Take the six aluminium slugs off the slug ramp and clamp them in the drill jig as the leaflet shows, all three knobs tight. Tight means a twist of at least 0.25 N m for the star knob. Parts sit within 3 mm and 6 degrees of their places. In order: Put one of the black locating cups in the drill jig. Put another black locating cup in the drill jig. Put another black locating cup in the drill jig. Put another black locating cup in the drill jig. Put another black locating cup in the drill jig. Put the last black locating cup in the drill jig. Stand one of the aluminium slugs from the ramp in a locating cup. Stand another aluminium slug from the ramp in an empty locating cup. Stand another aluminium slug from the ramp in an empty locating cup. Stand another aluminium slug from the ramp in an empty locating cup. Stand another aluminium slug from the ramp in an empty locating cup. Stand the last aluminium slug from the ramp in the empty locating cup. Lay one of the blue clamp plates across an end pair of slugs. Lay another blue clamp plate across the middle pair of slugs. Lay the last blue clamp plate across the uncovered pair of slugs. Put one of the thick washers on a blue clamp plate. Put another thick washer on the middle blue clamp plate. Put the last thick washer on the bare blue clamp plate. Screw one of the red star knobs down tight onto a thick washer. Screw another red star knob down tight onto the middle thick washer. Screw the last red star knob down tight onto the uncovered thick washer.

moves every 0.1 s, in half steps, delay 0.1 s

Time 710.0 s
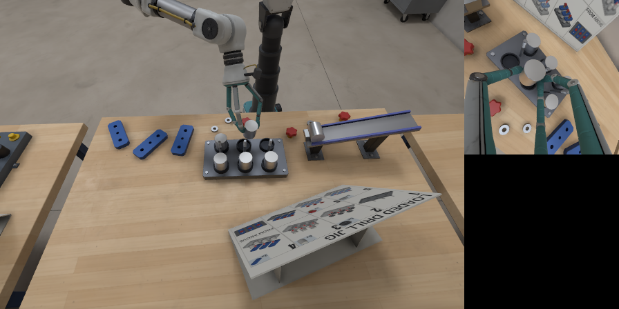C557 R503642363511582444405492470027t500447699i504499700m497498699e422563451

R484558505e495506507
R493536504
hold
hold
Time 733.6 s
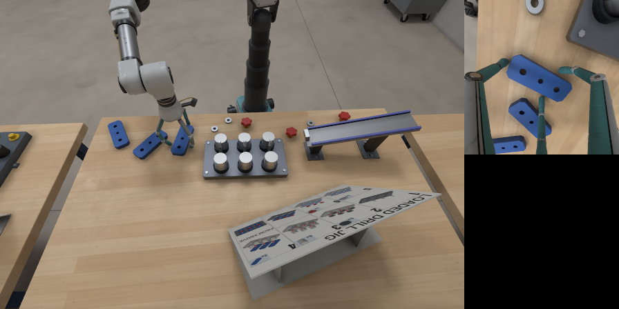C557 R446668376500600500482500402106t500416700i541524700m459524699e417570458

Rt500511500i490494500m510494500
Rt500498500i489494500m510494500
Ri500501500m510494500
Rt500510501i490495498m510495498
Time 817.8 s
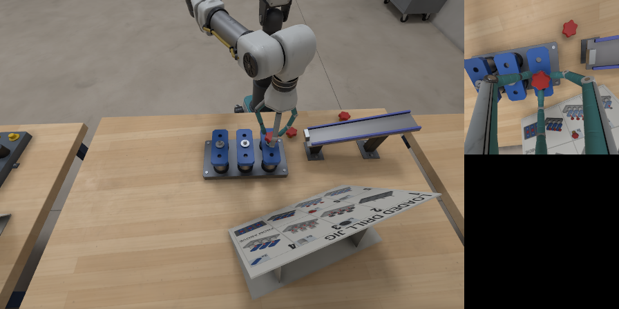C557 R530636354500600501587501450045t500470699i523514699m474514700e479563428

R500498504500344500500t500496500i505503500m497502500
R500498504500340500500m498502500
R500496504500340500500
R502496503500340500500i501500501
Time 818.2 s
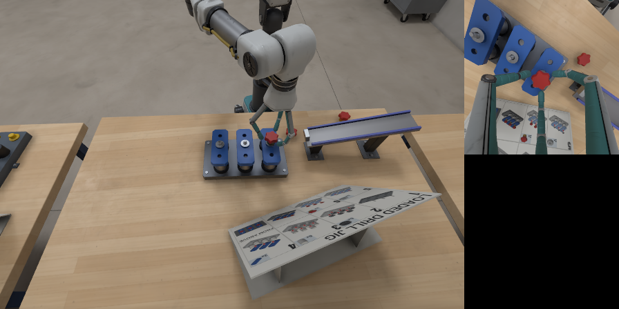C557 R529636354500600500598500519054t500467699i528517699m471516700e478563428

R502496503500340500500
R501498502500338500500
R501498502500338500500
R501498502500338500500
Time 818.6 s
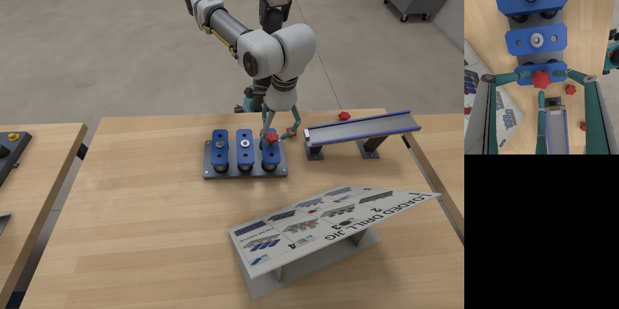C557 R529636354500600500539500592055t500466699i529517700m471517700e478562428

R502498503499340498500
R502498503499340498500
R503498505499340498500
R500498504500338500500
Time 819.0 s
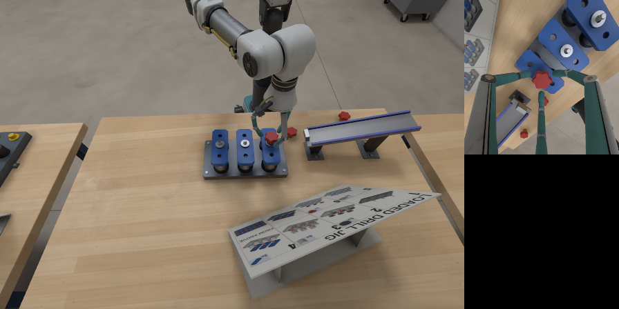C557 R529636354500600500456500590055t500466699i529517700m471517700e478562428

R500498504498338501500
R499496503498338501500
R501496502500338500500
R501496502500340500500
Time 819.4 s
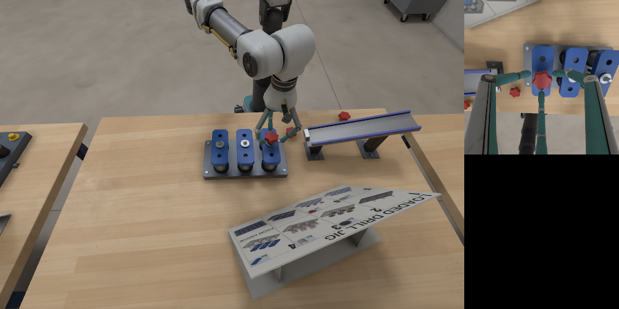C557 R529636354500600500403500524055t500466699i529517700m471517700e478562428

R502498503500340500500
R502498503500340500500
R500498504500338500500
R499498503500338500500
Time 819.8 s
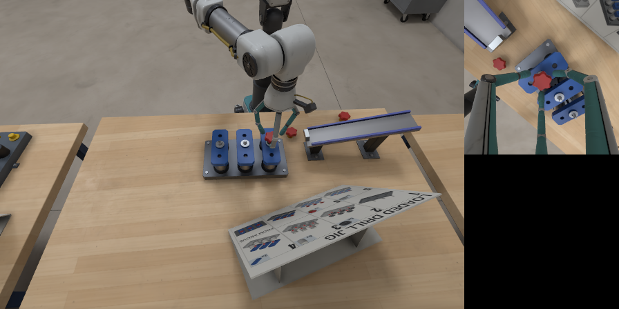C557 R529636354500600500418500442055t500466699i529517700m471517700e478561428

R499496503500338500500
R499496503500340500500
R502496503500348500500
R502496503500388500500
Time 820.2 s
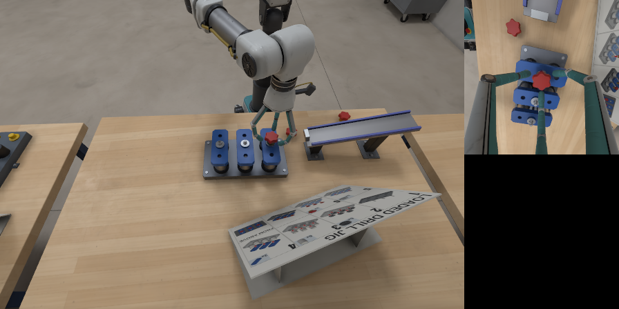C557 R529636354500600500491500400055t500466699i529517700m471517700e478561428

R502496503500434500500
hold
hold
hold
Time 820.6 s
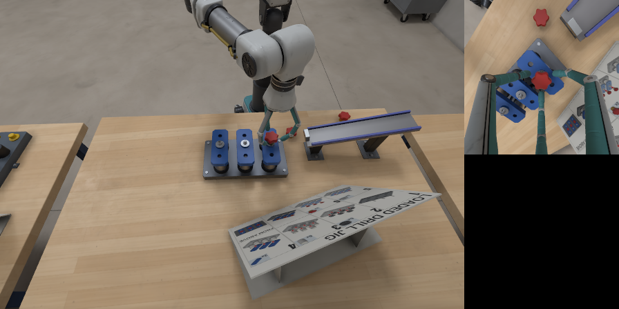C557 R529636354500600500530500404055t500466699i529517700m471517700e478561428

hold
R502496503500516500500t500502501i497498500m503499500
R502496503500538500500t500508501i492495500m508496500
R502496503500580500500t500512500i490494500m510494500
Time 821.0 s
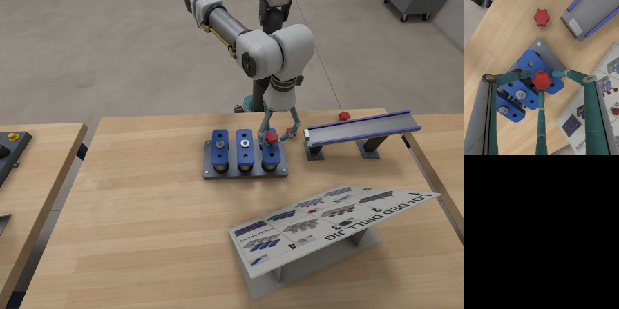C557 R529636354500600501524500403047t500470700i526515700m474515700e478561428

R502498503500616500500t500506498i492495498m508496498
R502498503500644500500t500512496i483491494m516490494
R502498503500656500500t500519493i474486490m525484490
R502498503500662500500t500520494i473486490m525483490
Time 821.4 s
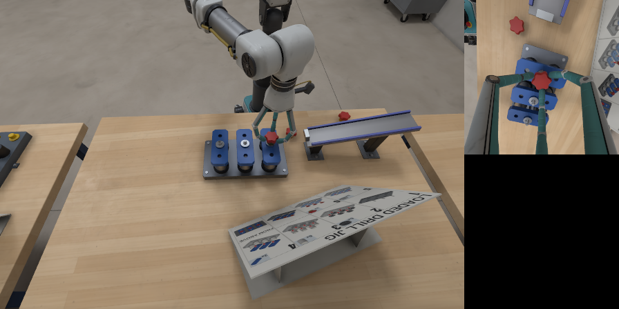C557 R529636354501600500458501409038t500475699i522512699m478514699e478561428

R503496505500664500500
R503496505500664500500
R503498505500664500500i473486490m525483490
R503498505500664500500
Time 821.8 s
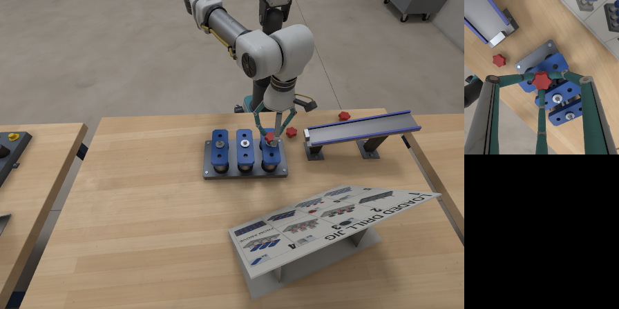C557 R529636354501600500407501464037t500476698i522512699m478514699e478562428

R501498506500664500500
R501496506500664500500
R501496506500664500500
R503496505500664500500
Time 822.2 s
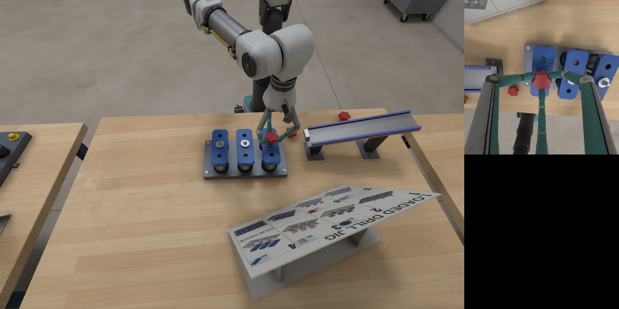C557 R529636354500600499419501558037t500475699i522512699m479513699e477562428

R503496505500664500500
R503496505500662500500
R502496503500662500500
R502496503500664500500i472488490m524483491
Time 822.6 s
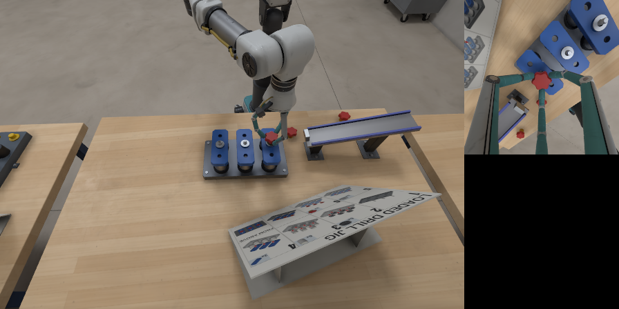C557 R529636354500600499492501600037t500475699i522512699m478513699e477563428

R502496503500664500500
R502496503500664500500
R503496505500664500500
R503498505500664500500
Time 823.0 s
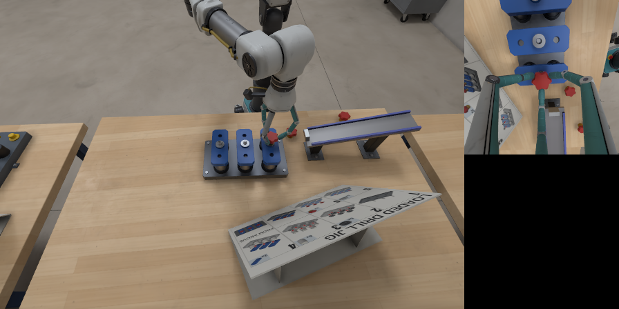C557 R529636354499600500572500570037t500475699i521512699m478513699e478563428

R505498504500664500500
R505498504500664500500
R504498502500664500500
R504498502500664500500i474487490m526484490
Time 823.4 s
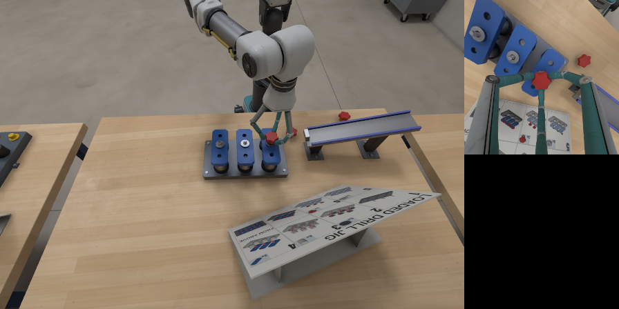C557 R529637354500600500600500500037t500475699i521512699m477512699e478564428

R504496502500656500500
R504496502500614500500
R504496502500568500500
hold
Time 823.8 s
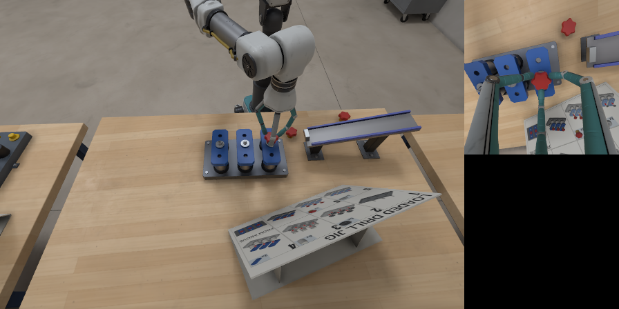C557 R529637354500600501570501428037t500475699i521512699m477512699e478565428

hold
hold
hold
R502496503500496500500t500514496i481489493m520489493
R502496503500488500500t500505499i493496498m507496498
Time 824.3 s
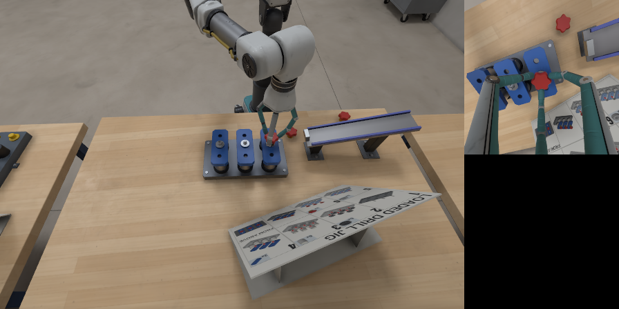C557 R529637354500600501566501425037t500475699i521512699m477512699e478565428

R501496502500470500500t500499500i501500500m499500500
R501496502500448500500t500499500i501501500m499501500
R501496502500410500500t500499500i502501500
R499496503500378500500t500499500i502501500m499502500
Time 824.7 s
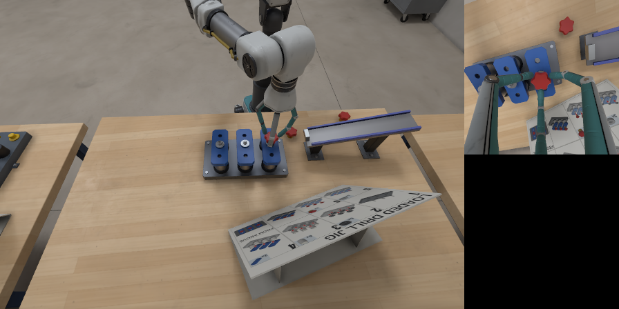C557 R529636354500600501578501438042t500472699i522514699m475513699e479564428

R500498504498354501500t500495500i506503500m496503500
R500498504500344500500t500494500i506503500m496504500
R502498503500340500500
R500498504500340500500t500499500m499501500
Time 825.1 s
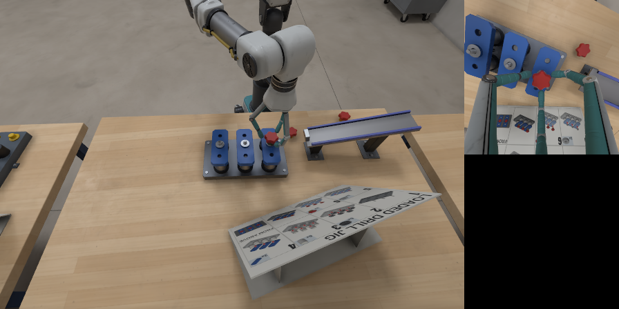C557 R529637354500600500600500508054t500466699i528517699m471516699e478564428

R502498503500340500500
R500498504500338500500
R501496502500338500500
R501496502500338500500
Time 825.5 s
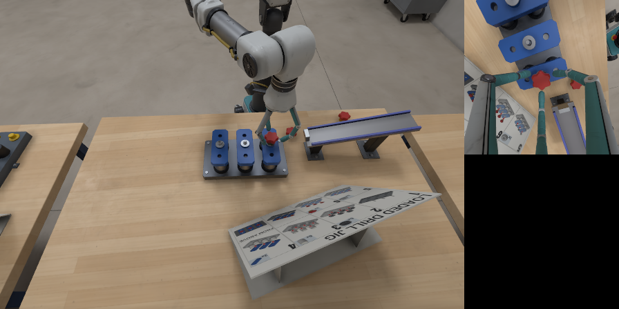C557 R529637354499600500558500581055t500466699i529517699m471517699e478563428

R501496502499338498500
R500496504499338498500
R500496504499340498500
R500496504498340501500
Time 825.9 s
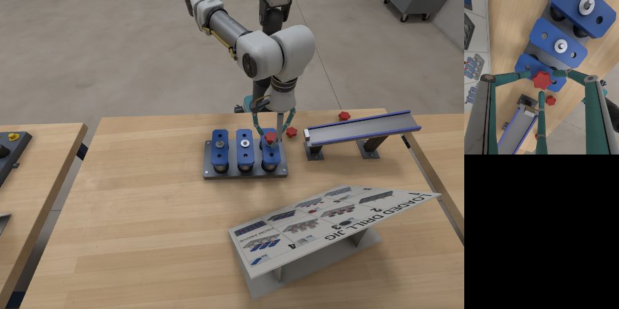C557 R529637354500600500486500599055t500466699i529517699m471517699e478563428

R502498503498340501500
R504496502498338501500
R504496502500338500500
R502496503500338500500
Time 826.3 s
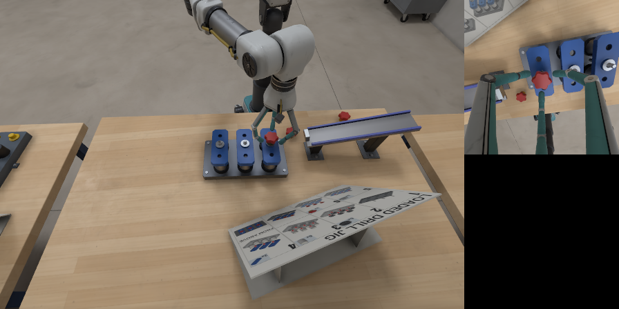C557 R529636354500600499410500545055t500466699i529517699m471517699e478562428

R502498503500338500500
R501496502500338500500
R501496502500338500500
R501496502500340500500
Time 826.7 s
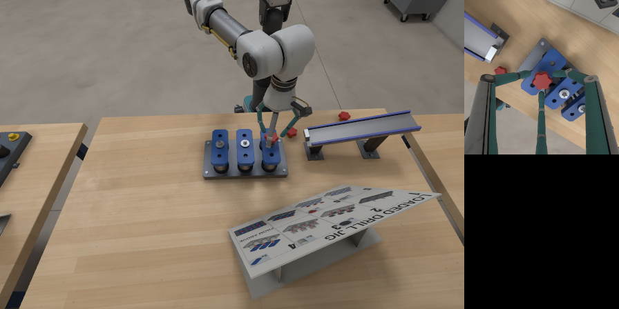C557 R529636354500600500408500460055t500466699i529517699m471517699e478562428

R501496502500340500500
R501496502500340500500
R502496503500338500500
R500496504500346500500
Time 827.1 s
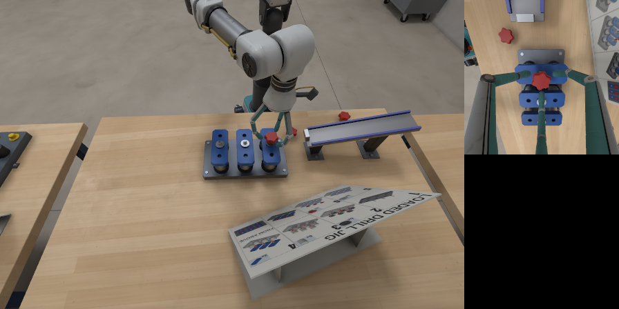C557 R529636353500600500470500404055t500466699i529517699m471517699e478561428

R500498504500386500500
R500498504500434500500
hold
hold
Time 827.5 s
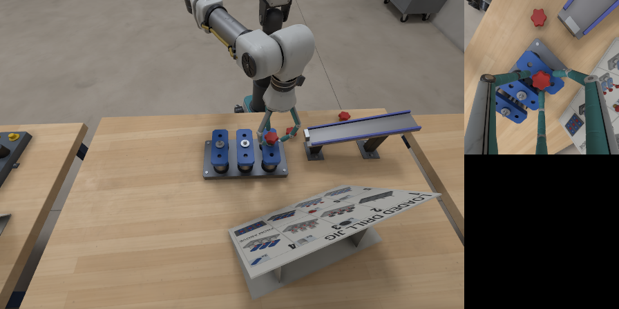C557 R529636354500600500529500404055t500466699i529517699m471517699e478561428

hold
hold
R502498503500516500500t500502500i498498500m502499500
R502498503500538500500t500507500i493495500m507496500
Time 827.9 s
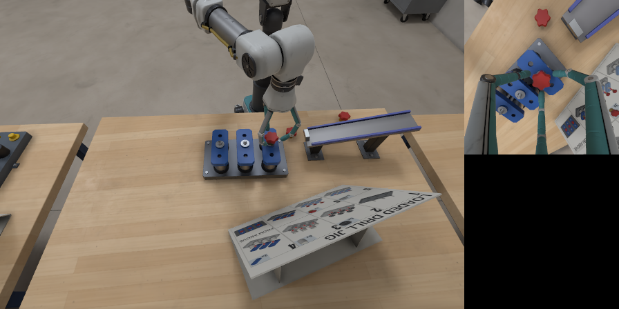C557 R529636354500600501529500404054t500467699i529517699m471517699e478561428

R502498503500580500500t500511500i490494500m510494500
R502498503500616500500t500501500i498499500m502499500
R501498502500644500500t500506498i491495497m509494497
R501498502500656500500t500514496i481490493m519487493
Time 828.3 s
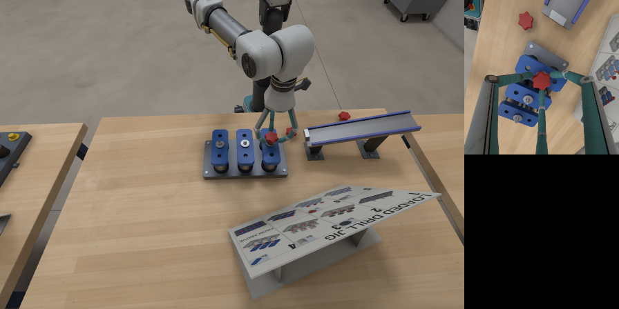C557 R529636354501600500479501402042t500473699i523513699m476515699e478562428

R502498503500662500500t500519494i475487491m525483490
R502498503500664500500m523484491
R502496503500664500500t500517495i477489492
R502496503500664500500t500516496m522483492
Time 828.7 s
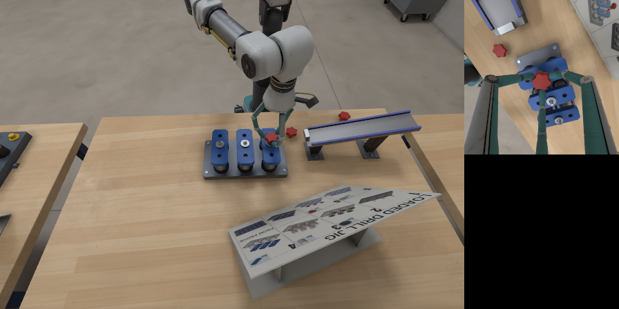C557 R529637354501600500412501453038t500475698i522512698m478515699e478562428

R502496503500664500500i476489492
R502496503500664500500m522482491
R502496503500664500500
R502498503500664500500
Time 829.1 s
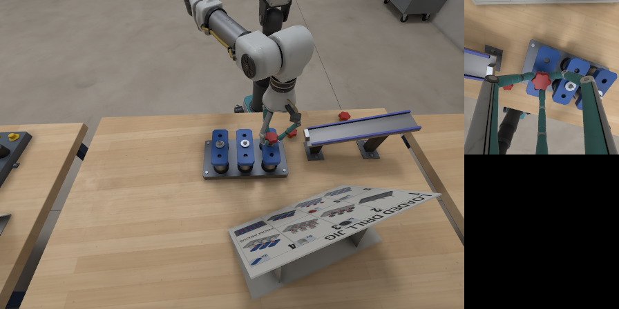C557 R528637354501600500408501538038t500475698i522512698m478514699e478563428

R505498504500664500500
R504498502500664500500e509498495
R504498502500664500500
R504496502500664500500
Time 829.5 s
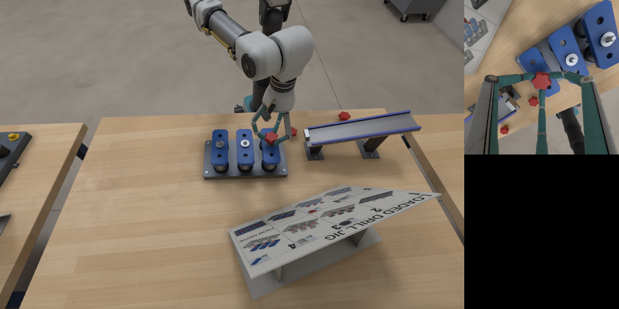C557 R529637354500600500470500596038t500475698i522512698m478514699e478563428

R504496502500664500500
R504496502500664500500
R505496501500664500500i476490492m521482491
R504496500500664500500
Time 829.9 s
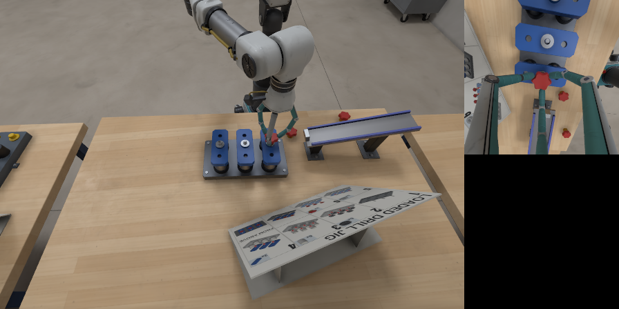C557 R529637354500600500555500584038t500475698i522512698m478514699e478563428

R504496500500664500500
R504496500500664500500
R503496501500664500500
R503496501500664500500
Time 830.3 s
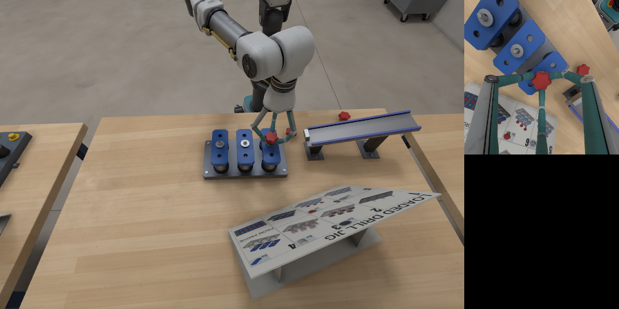C557 R529637354500600501599500511038t500475698i522512698m478513698e479563428

R503496501498664501500
R504496502498656501500
R502496503498614501500
R502496503500568500500
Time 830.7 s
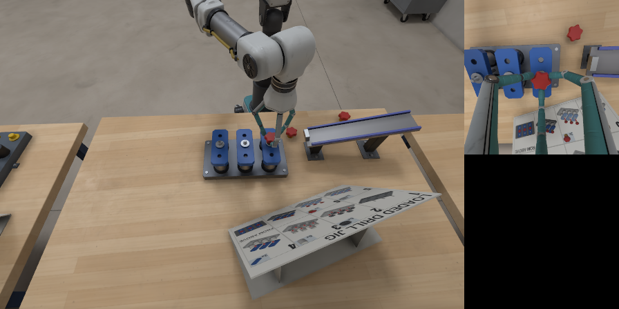C557 R529637354500600500576501435038t500474698i521512698m477513698e479564428

hold
hold
hold
hold
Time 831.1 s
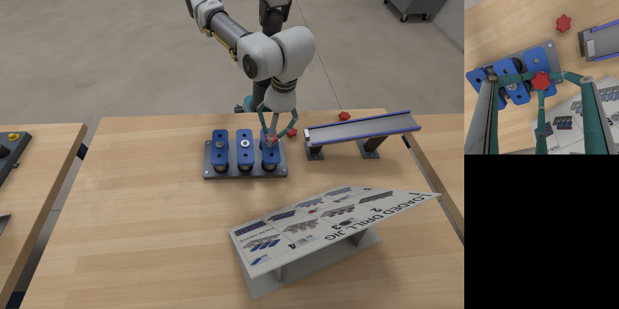C557 R529637354500600501567501426038t500474698i521512698m477513698e479564428

R499496503500496500500t500513497i483493495m517487494
R499496503500490500500t500504499i494498499m506496499
R499496503500472500500t500499500i501500500m499500500
R499498503498448501500t500499500i501500500m499500500
R498498501498412501500t500498500i501500500m499501500
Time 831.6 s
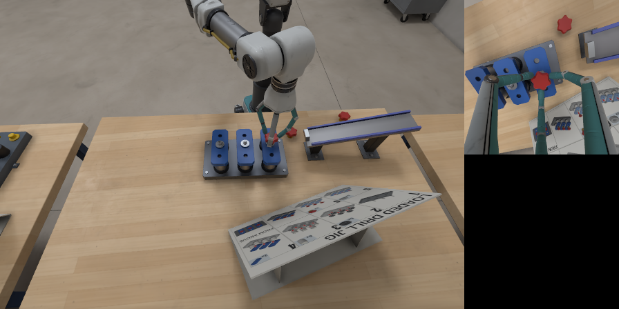C557 R529637354500600501573501431042t500473698i522514699m475513699e478564428

R501498502500382500500t500498500i501500500m499501500
R501498502500362500500t500497500i503501500m497502500
R501498502500352500500i503500499
R502496503500348500500t500499500
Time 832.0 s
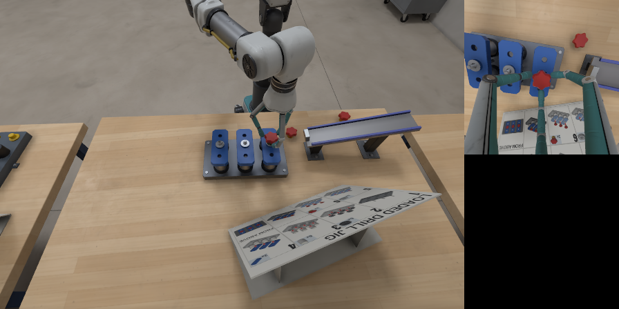C557 R529637354500600501599501485048t500469698i525515699m473515699e478564428

R502496503500346500500i502501500
R502496503500346500500t500499501i502501501m499501500
R502496503500346500500t500498501i502501501
R501494502500346500500
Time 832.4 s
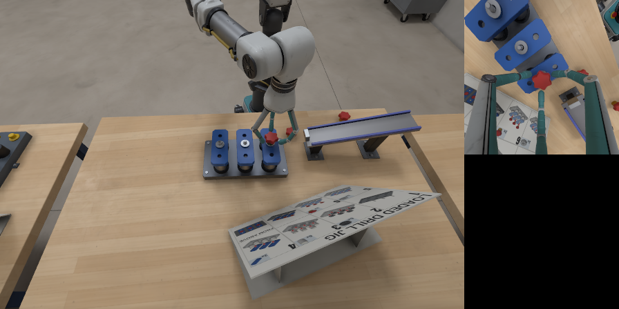C557 R529637354499600500578500562052t500468699i528516699m472516699e478563428

R501494502500346500500t500499500m499501500
R502496503499346498500t500499500
R503498505499346498500
R502498503499346498500
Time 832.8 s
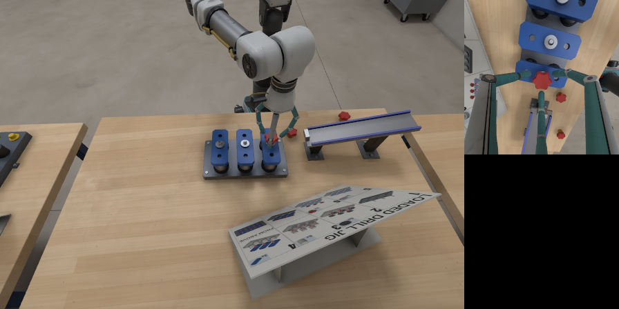C557 R529637354500600500507500600054t500466699i528516699m471517699e478563428

R502496503498346501500
R501496502498346501500
R502496503500346500500
R500498504500346500500
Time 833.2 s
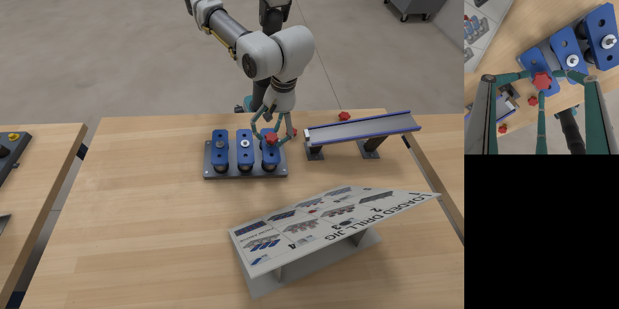C557 R529637354500600499431500573054t500466699i528516699m471517699e478562428

R500498504500346500500
R502500503500346500500
R500498504500346500500
R500498504500346500500
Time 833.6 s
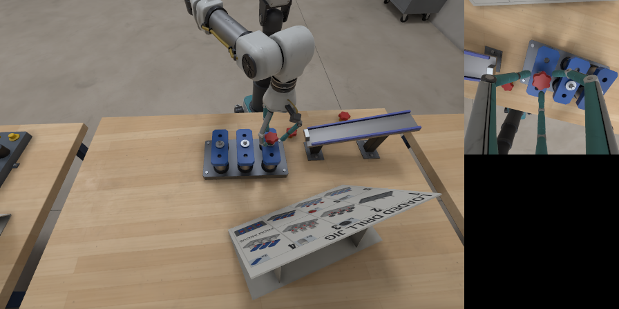C557 R529637354500600500400500499054t500466699i528516699m471517699e478562428

R500498504500346500500
R500498504500346500500
R502498503500354500500
R501496502500392500500
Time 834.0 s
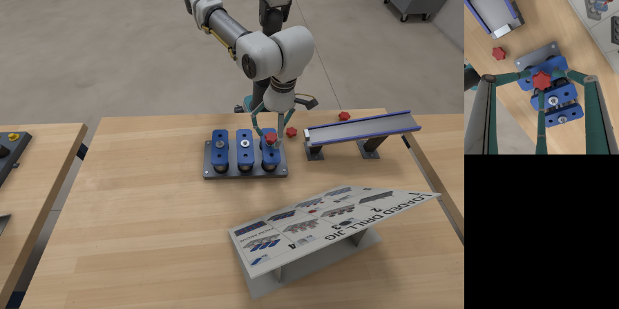C557 R529637354500600500433500426054t500466699i528516699m471517699e478562428

R501496502500436500500
hold
hold
hold
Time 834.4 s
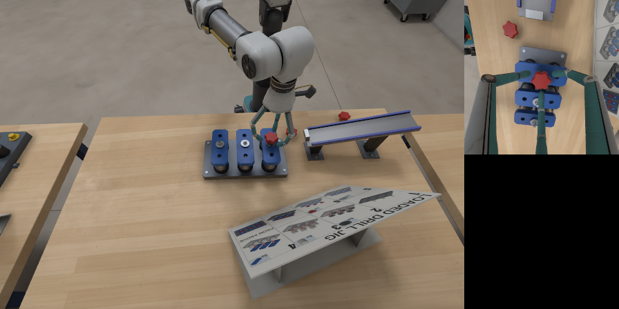C557 R529637353500600500465500406054t500466699i528517699m471517699e478562428

hold
R502498503500518500500t500503500i498499500m502499500
R502496503500538500500t500508500i493496500m507497500
R502496503500576500500t500512500i490494500m510495500
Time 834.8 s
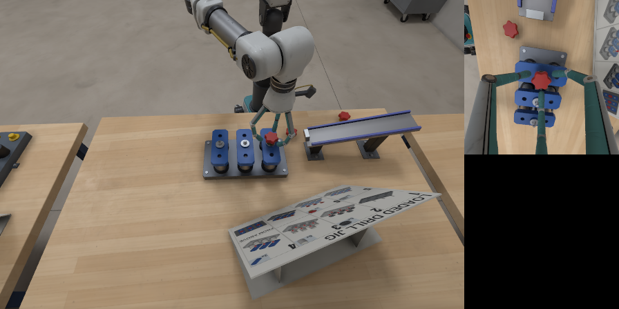C557 R529637353500600501459501409047t500470699i526515699m473515699e478562428

R500496504500610500500t500502500i497498500m502499500
R500496504500634500500t500509497i489494496m510494497
R500496504500646500500t500518494i477487491m521487492
R502496503500650500500t500522493i472485489m525484490
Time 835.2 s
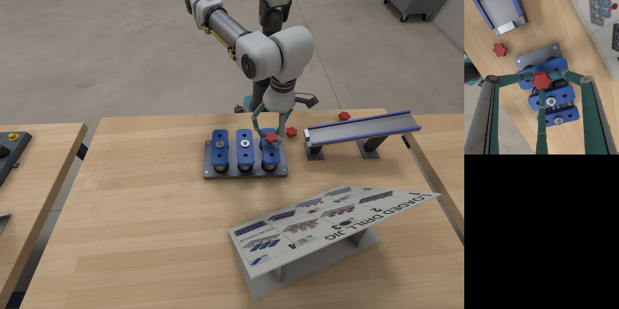C557 R529637354501600501413501450038t500474699i522512699m478514699e478562428

R502496503498652501500t500523492i470484488m528482489
R502496503498652501500
R502496503498652501500t500522493
R500496504500652500500
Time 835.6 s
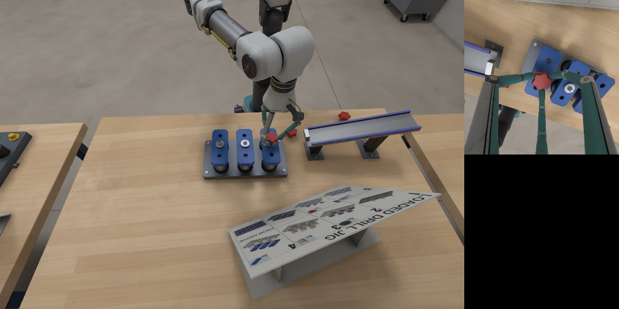C557 R529637354500600500404500529037t500475698i522513699m478514698e478562428

R499496503500652500500
R499496503500652500500
R499496503500652500500
R499496503500652500500
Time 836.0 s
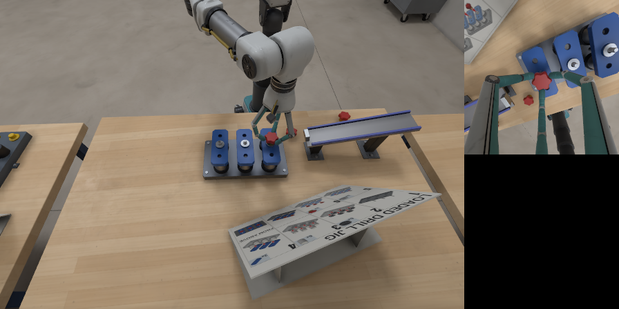C557 R529637354500600500455500589037t500475698i522512699m478514698e478563428

R499496503500652500500
R502496503500650500500
R502496503500650500500
R502496503500652500500
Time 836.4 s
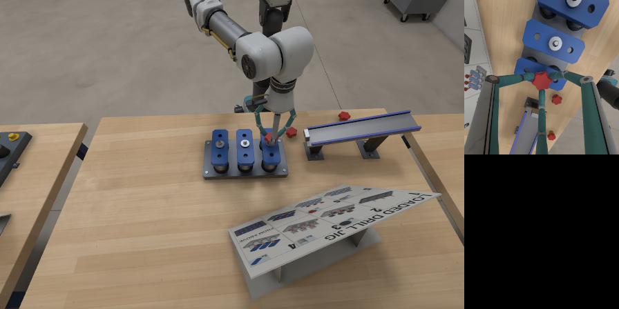C557 R529637354500600500534500594037t500476698i522513699m478514698e478563428

R502496503500652500500
R502496503500652500500
R502496503501652502500i468485488m526480489
R502496503501652502500
